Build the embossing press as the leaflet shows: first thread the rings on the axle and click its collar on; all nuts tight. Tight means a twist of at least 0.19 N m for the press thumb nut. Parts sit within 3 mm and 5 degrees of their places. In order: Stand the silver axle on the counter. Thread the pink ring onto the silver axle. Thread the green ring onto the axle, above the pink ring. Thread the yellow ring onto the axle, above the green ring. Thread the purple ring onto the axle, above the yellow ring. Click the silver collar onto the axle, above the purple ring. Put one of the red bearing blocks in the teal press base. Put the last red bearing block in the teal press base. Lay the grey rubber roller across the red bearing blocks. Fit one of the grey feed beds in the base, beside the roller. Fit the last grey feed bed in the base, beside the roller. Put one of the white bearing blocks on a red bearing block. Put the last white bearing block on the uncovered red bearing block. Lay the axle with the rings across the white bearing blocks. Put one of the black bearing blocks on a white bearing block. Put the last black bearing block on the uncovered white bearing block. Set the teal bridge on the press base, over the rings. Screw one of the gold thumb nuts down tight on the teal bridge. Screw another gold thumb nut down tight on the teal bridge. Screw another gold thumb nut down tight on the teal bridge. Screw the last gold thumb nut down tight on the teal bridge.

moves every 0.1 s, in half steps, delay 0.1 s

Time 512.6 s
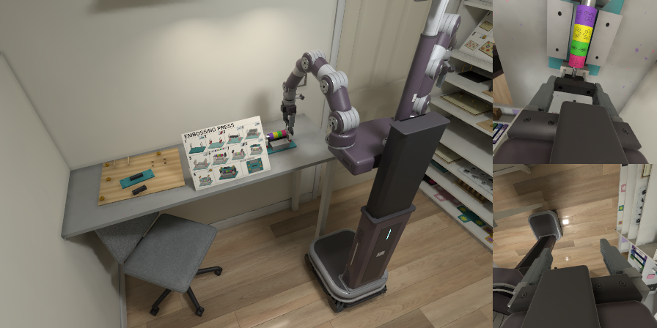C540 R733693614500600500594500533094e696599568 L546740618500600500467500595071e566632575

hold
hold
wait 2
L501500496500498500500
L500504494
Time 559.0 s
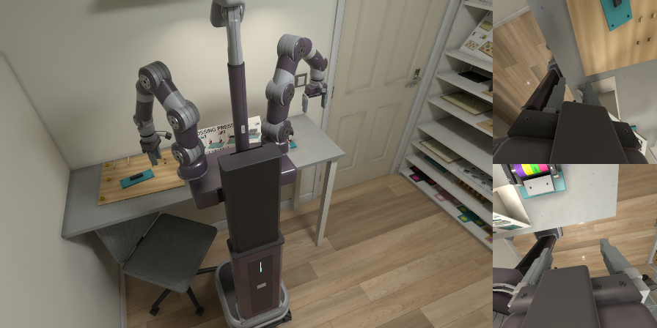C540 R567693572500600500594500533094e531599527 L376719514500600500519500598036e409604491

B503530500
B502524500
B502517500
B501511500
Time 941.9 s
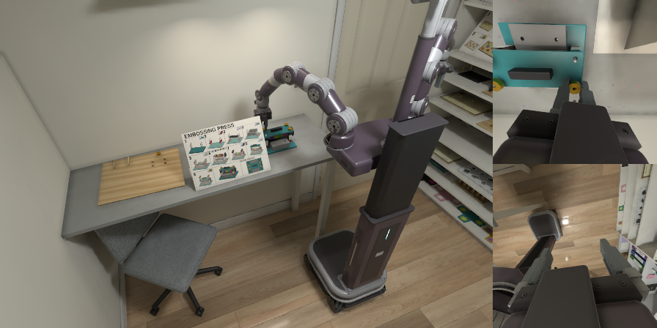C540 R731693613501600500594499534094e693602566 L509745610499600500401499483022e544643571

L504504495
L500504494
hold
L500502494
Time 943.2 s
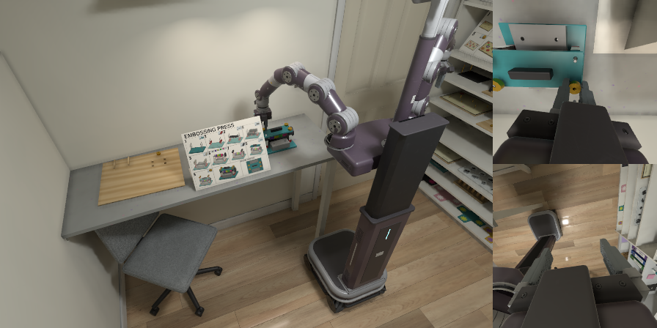C540 R732693613500600500594500534094e693602566 L509745610500600500401500484022e543643571

L501504498
L503504499
L503504497
L503502497500502500500
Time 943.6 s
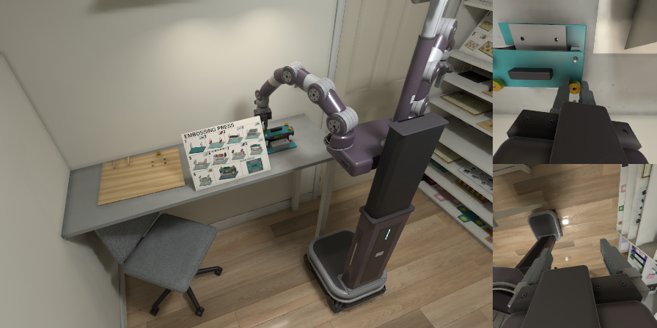C540 R731693613501600500594499534094e693602566 L509745610500600500401500484022e544643571

L504504495
hold
L505502497
L507502498
L508504496
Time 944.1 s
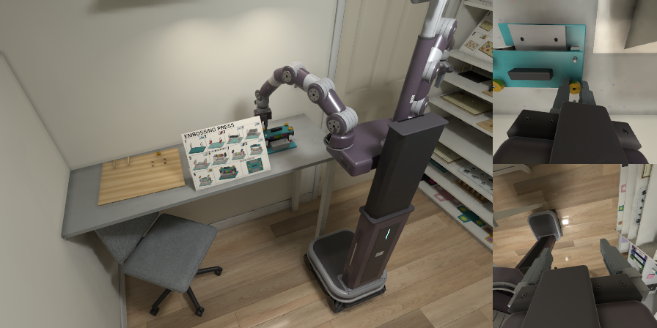C540 R731693613501600500594499534094e693602566 L509745610499600500401499484022e544642571

L510504495
L512502496
L503498499500500500500
hold
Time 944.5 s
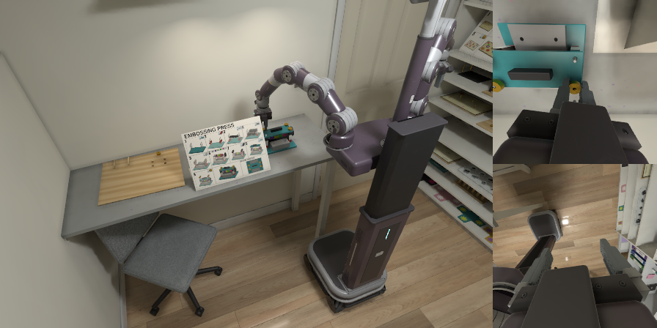C540 R731693613501600500594499534094e693602566 L509745610499600500401499484022e544642571

hold
hold
hold
L503498499500522500500
L503498499500548500500
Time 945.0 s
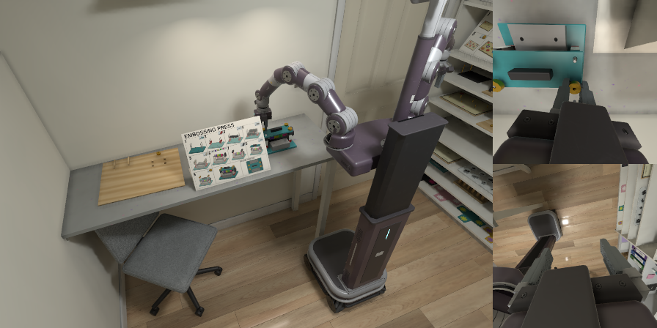C540 R731693613501600500594499534094e693602566 L509745610499600500401499487022e544642571

L503498499500574500500
L503498499499594502500
L503498499499602502500
L503498499499602502500
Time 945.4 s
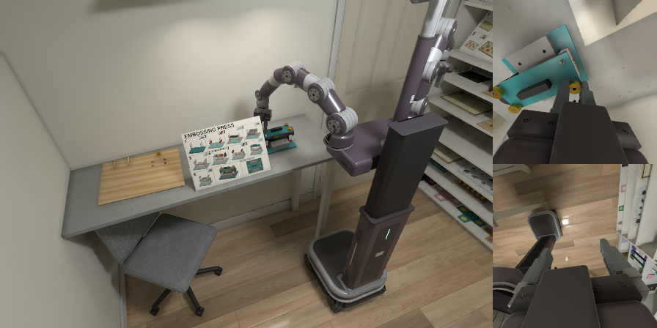C540 R731693613501600500594499534094e693602566 L509745610499600501411499546022e544642571

L503498499497604501500
L504498499497604501500
L504498499500604500500
L504498499500604500500
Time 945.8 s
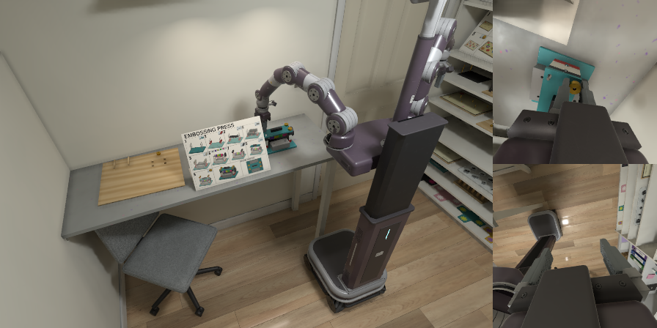C540 R731693613501600500594499534094e693602566 L508745611499600500470499595022e544643571

L504498499498604499500
L504498499498604499500
L504498499499604502500
L504500499497600501500
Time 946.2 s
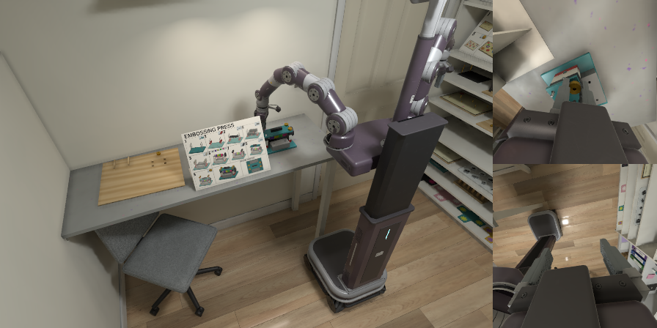C540 R731693613501600500594499534094e693602566 L508746611499600501547500588022e544643571

L504500499498582499500
L504498499498560499500
L504498499500532500500
hold
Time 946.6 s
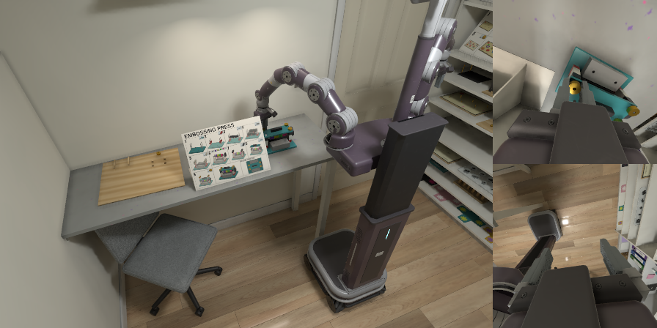C540 R731693613501600500594499534094e693602566 L509746611499600501586500551022e544643571

hold
L503498499
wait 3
L501498498500500500500
hold
hold
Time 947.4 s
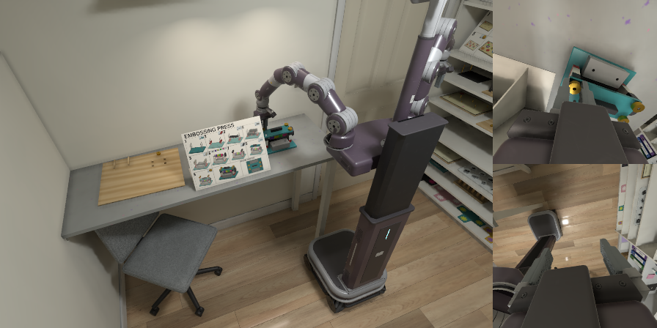C540 R731693613501600500594499534094e693602566 L509746611499600501587500549022e544643571

hold
L501498498500500500515
L501498498500500500513
hold
L503498499500486500500
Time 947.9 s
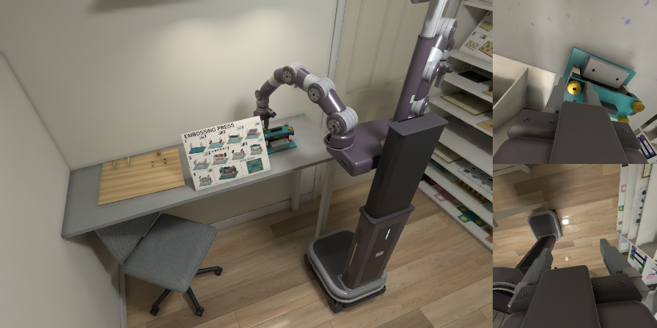C540 R731693613501600500594499534094e693602566 L509746611499600501587500549035e544643571

L503500497500466500500
L503500497500442500500
L501498496500418500500
L501498498500404500500
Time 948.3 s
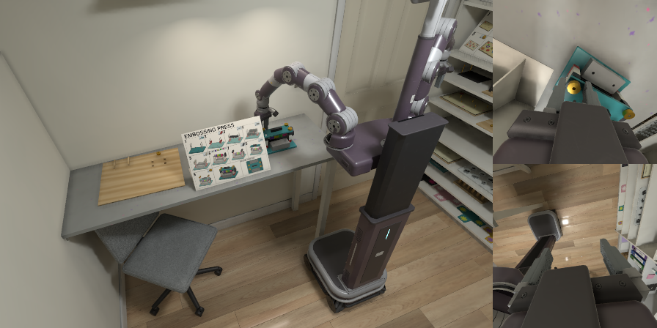C540 R731693613501600500594499534094e693602566 L509746611499600500566500575035e544643571

L501500498502402501500
L501498498502402501500
L499498497503402499500
L499498497503402499500
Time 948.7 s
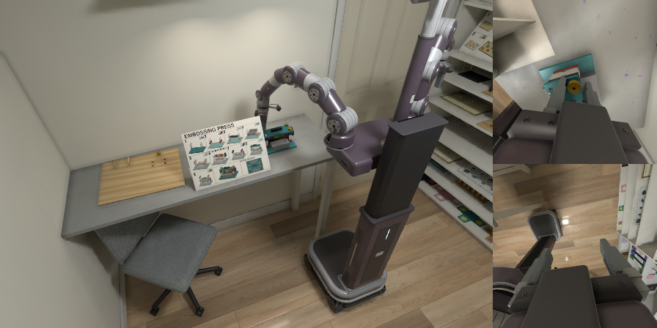C540 R731693613501600500594499534094e693602566 L509746611499600500497500600035e544643571

L501498496500402500500
L501498498500402500500
L501500498502402501500
L501498498502402501500
